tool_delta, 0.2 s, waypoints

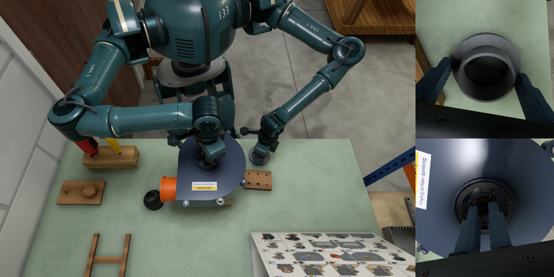R -5 624 300, 0 100 0, -49 0 87, 12. L 204 847 414, 0 100 0, 50 0 87, 79. Base. Camera 1635, -1 87 50, 100 1 0

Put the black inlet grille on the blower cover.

R500500498500500500488 L500500500500500500500 B500500500
